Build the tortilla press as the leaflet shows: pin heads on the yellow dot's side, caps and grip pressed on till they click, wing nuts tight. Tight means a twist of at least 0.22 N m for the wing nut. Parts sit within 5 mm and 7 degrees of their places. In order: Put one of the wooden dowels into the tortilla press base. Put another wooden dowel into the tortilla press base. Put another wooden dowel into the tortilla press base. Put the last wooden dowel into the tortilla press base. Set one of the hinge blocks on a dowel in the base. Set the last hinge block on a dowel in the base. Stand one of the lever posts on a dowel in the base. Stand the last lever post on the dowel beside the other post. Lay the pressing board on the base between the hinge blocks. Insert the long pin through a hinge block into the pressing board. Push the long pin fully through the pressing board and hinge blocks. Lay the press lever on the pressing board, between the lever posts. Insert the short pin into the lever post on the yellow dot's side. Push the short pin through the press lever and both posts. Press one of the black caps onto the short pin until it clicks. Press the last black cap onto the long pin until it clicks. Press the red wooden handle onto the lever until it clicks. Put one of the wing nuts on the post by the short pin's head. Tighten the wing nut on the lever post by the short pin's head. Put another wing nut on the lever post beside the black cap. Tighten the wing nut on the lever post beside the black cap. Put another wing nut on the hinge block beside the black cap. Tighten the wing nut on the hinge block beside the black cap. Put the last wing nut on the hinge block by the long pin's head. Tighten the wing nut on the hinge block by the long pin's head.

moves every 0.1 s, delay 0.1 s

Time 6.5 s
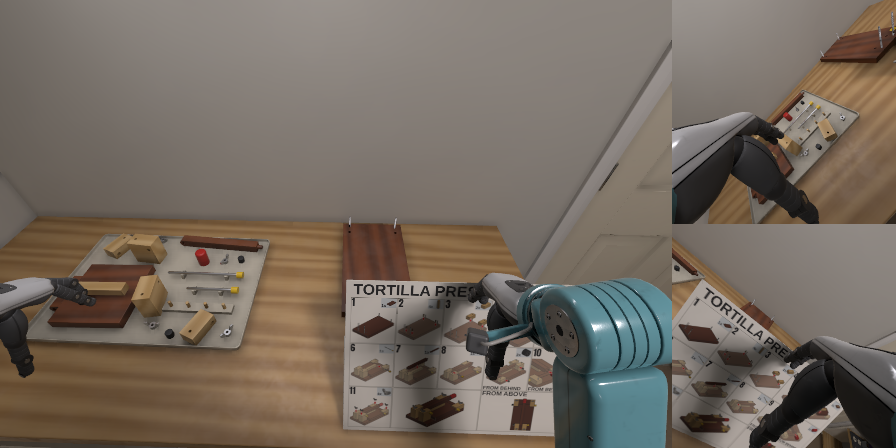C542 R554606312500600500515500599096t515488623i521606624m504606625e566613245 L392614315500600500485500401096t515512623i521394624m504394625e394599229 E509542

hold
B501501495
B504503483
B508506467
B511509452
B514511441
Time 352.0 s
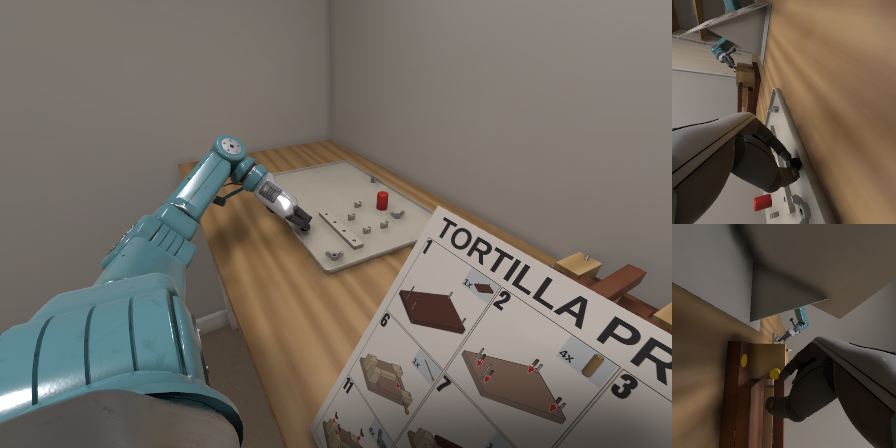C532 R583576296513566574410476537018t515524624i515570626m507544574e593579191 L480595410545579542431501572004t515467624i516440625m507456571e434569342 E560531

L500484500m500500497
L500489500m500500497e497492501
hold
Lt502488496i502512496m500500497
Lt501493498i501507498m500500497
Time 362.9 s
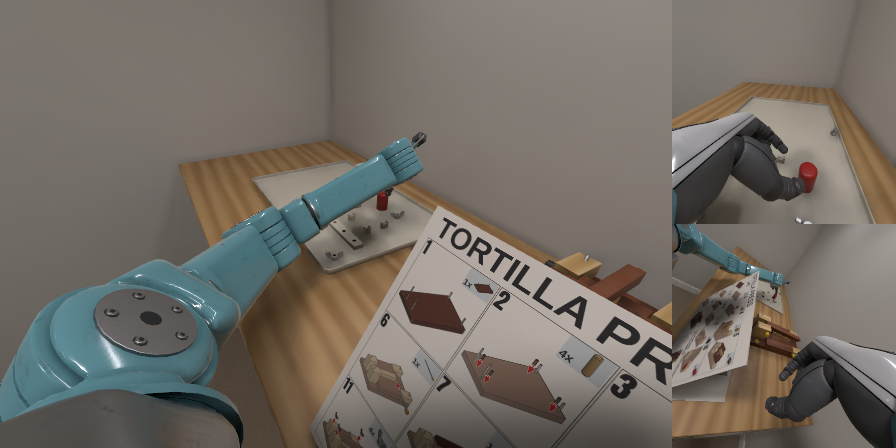C532 R591526224500600500501500600017t515524624i515569625m507544574e594524145 L525584432535574557585500448027t515483624i515424626m507457574e472569350 E560531

hold
hold
hold
hold
L501500500
hold
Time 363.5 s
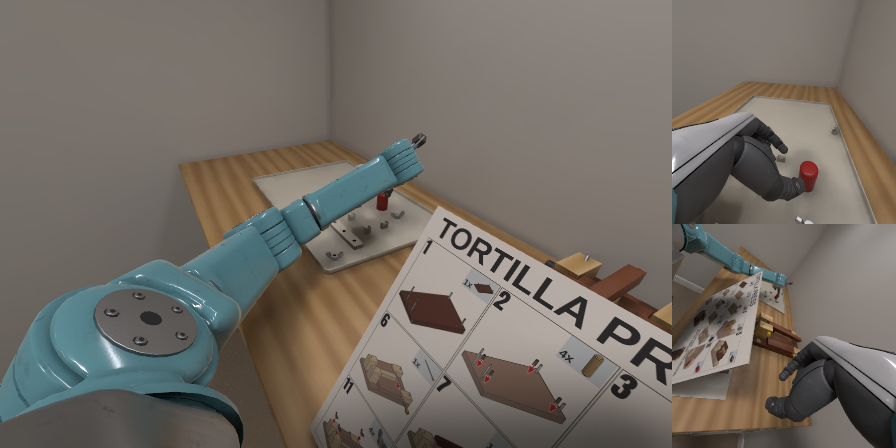C532 R591526223500600500499500600017t515524624i515569625m507544574e594524145 L525584432535574557585500448027t515483624i515424626m507457574e472569350 E560531

hold
hold
L504507505
L508513509
L508515510
L506512509
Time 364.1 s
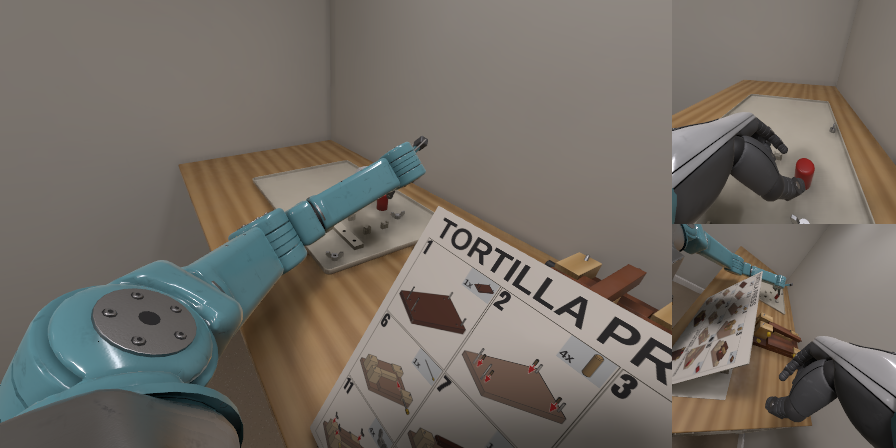C532 R591526223500600500499500600017t515524624i515569625m507544574e594524145 L526587433535574557585500448027t515483624i515424626m507457574e475569350 E560531

L505511508
L505511507
L503508505
L502504503t500496500i500505500
L501502501t500494500i500507500
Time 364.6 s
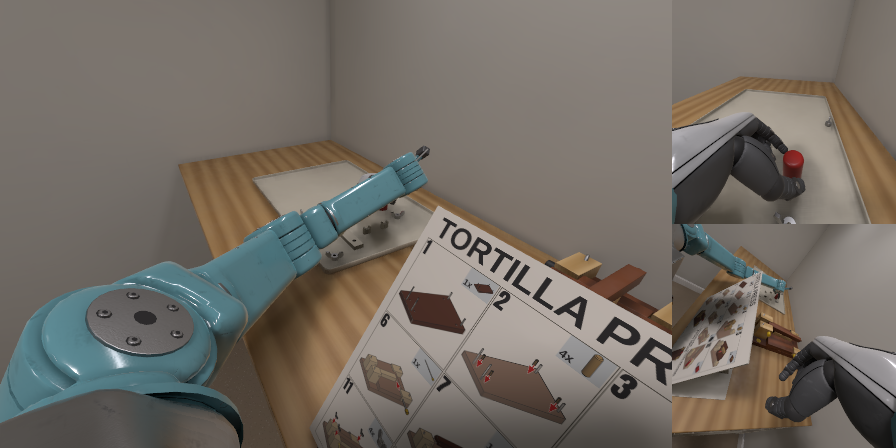C532 R591526223500600500499500600017t515524624i515569625m507544574e594524145 L529593437535574557585500448027t515483624i515424626m507457574e480570349 E560531

Li500507500
Lt500495500i500507500
Lt500495500i500507500
Li500508500
Lt500499500i500504499
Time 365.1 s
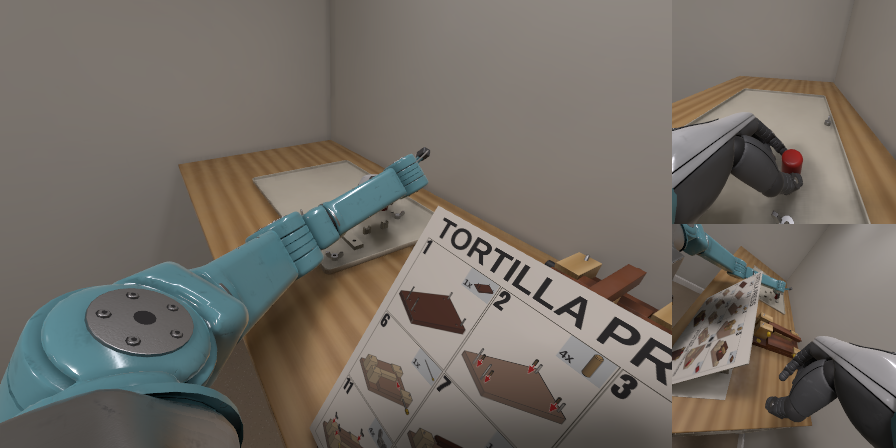C532 R591526223500600500499500600017t515524624i515569625m507544574e594524145 L529593438535574557585500448016t515476625i515434626m507457574e481570349 E560531

Lt501493498i502509497m500500499
Lt501485496i502514495m500500497
Lt502481494i503517494
Lt502482495m500500497
Lt502482495m500500497
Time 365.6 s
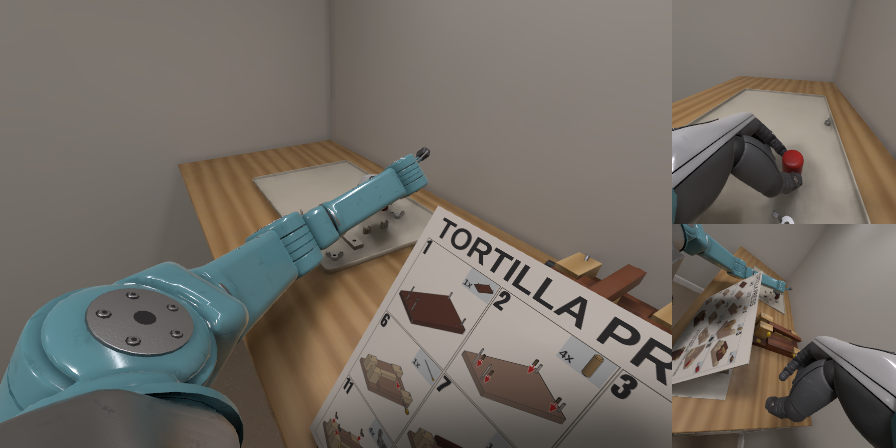C532 R591526223500600500499500600017t515524624i515569625m507544574e594524145 L529593438535574557585500448013t515475624i515437625m507457572e481570349 E560531

L500499500m500500497
L500495500i502517494m500500497
L500491500
L500486500m500500497
L500484500
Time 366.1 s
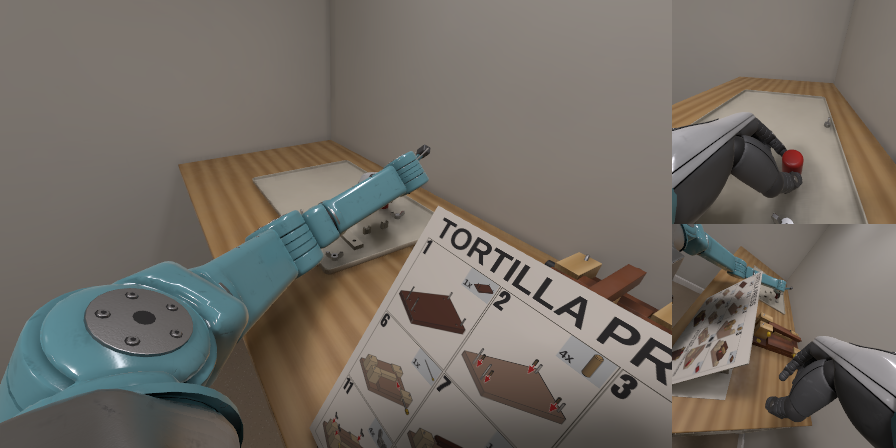C532 R591526223500600500499500600017t515524624i515569625m507544574e594524145 L529591438535574557585500448013t515475624i515437625m507456568e481569349 E560531

L500488500m500500497
hold
hold
Lm500499498
hold
L499500499498503502500
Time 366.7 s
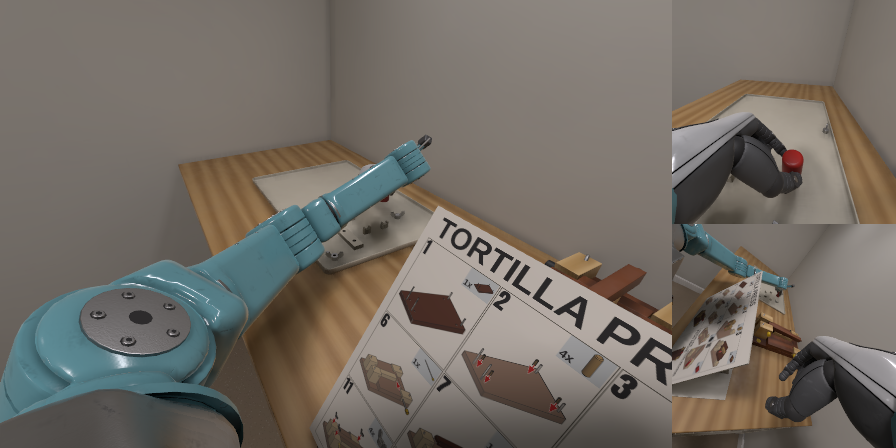C532 R591526223500600500499500600017t515524624i515569625m507544574e594524145 L529587438535574557585500448014t515475624i515437625m507456563e481568350 E560531

L498500498494510505500
L497499496490518508500
L496498494487524511500e482489506
L496498493486529514500e484486506
L497498492486531518500e490485504
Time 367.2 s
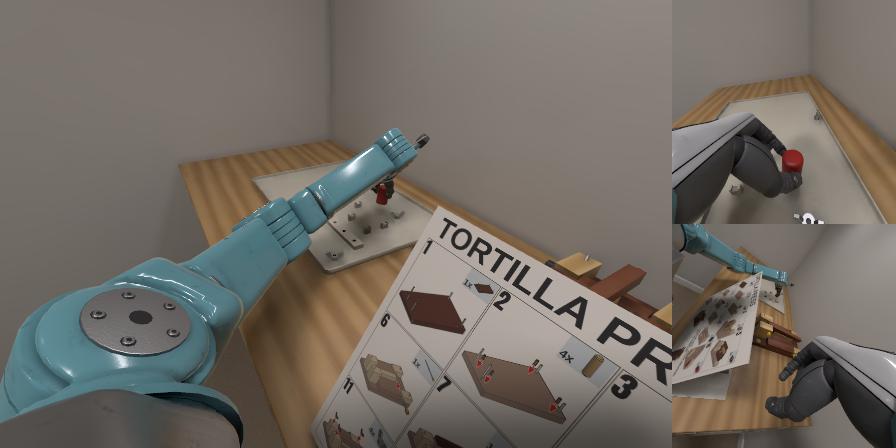C532 R591526223500600500499500600017t515524624i515569625m507544574e594524145 L528587435537586535568501426014t515475624i515437625m507455562e476565351 E560531

R500500500 L498499490488533520500
L498500489490533521500
L499500489493533522500
L500500489495533523500
L502501490498533524500
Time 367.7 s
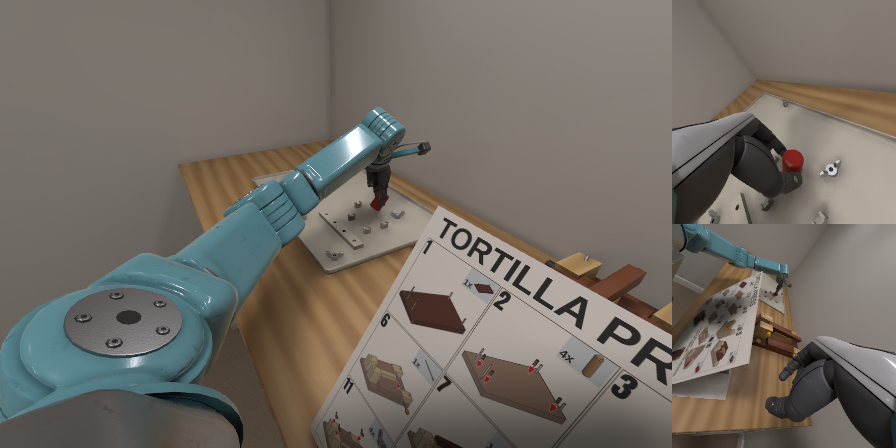C532 R591526223500600500499500600017t515524624i515569625m507544574e594524145 L526587428511599502515501401014t515475624i515437625m507455562e474559353 E560531

L504503493501533524500
L507504499504533523500
L509503505507533522500
L509503508510533521500
L508503508512533520500
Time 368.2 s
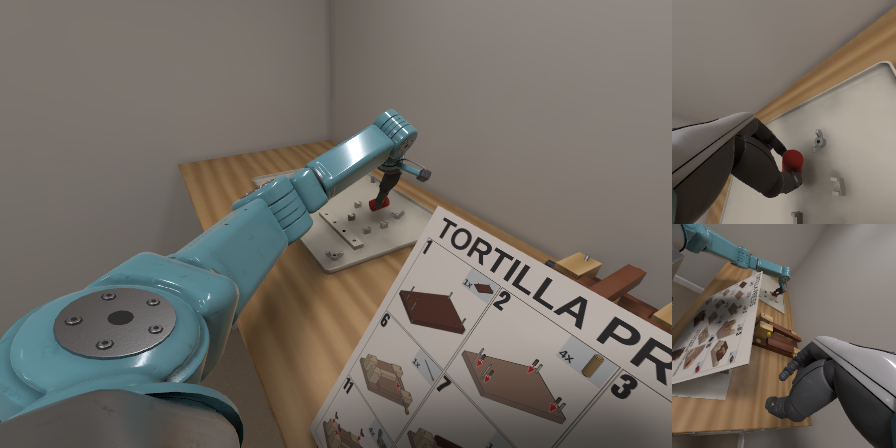C532 R591526223500600500499500600017t515524624i515569625m507544574e594524145 L528588428472595514456500410014t515475624i515437625m507455562e477557353 E560531

L506504508514532518500
L506504508516532516500
L505504507516530513500
L503503506515526510500
L501506505512519507500
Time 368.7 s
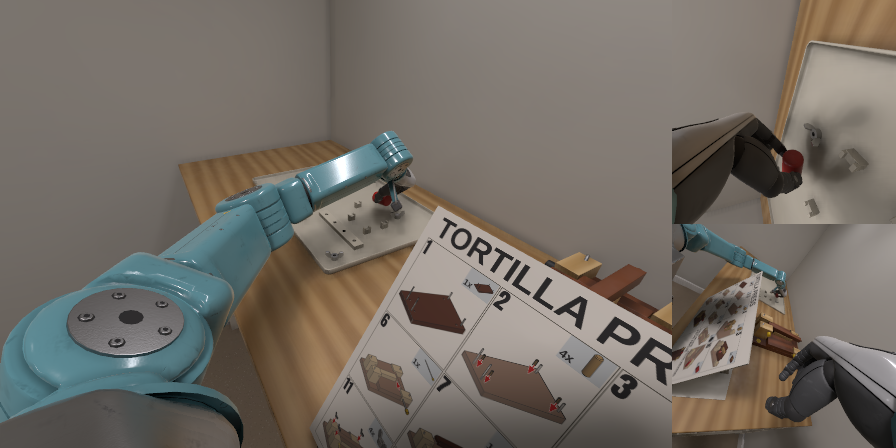C532 R591526223500600500499500600017t515524624i515569625m507544574e594524145 L531590433466576556415500447014t515475624i515437625m507455562e470560353 E560531

L501510503508512504500
L501509501504506501500
L500505500e495498500
L499501500500501500500
hold
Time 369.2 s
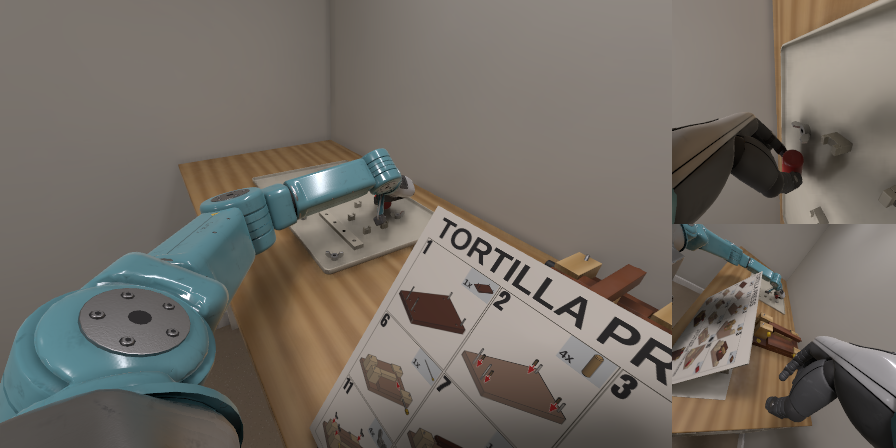C532 R591526223500600500499500600017t515524624i515569625m507544574e594524145 L531593435472568568408500462014t515475624i515437625m507455562e464561353 E560531

hold
L501503500
L501506500
L500507500
L500506500
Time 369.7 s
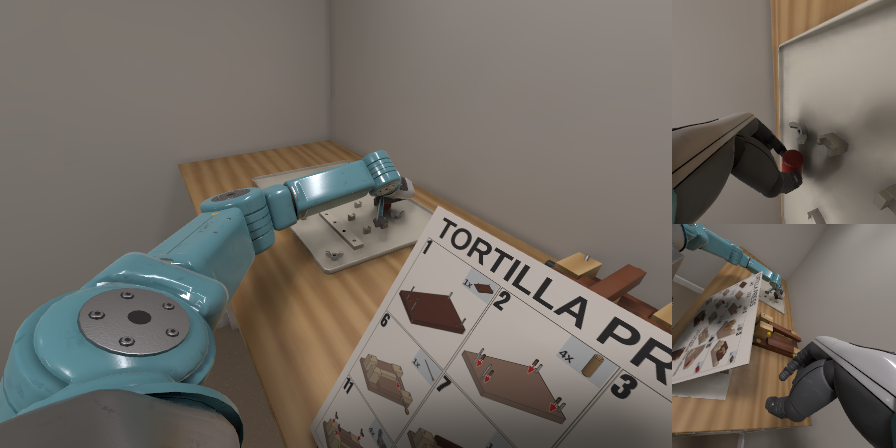C532 R591526223500600500499500600017t515524624i515569625m507544574e594524145 L532594435472568568407500462014t515475624i515437625m507455562e464561353 E560531

hold
L500502500
hold
hold
Lt500486497i502513496
Lt500495499i501504499
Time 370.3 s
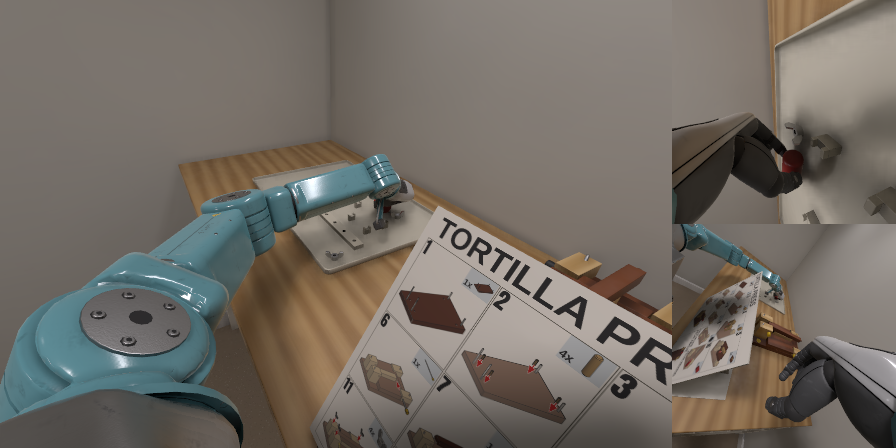C532 R591526223500600500499500600017t515524624i515569625m507544574e594524145 L532596435472568568408500462014t515475624i515437625m507455562e464561353 E560531

Lt500501500i500499500
Li500499500
Lt501502500i500499500
Lt500502500i500498500
Lt500506500i500493500m500500502
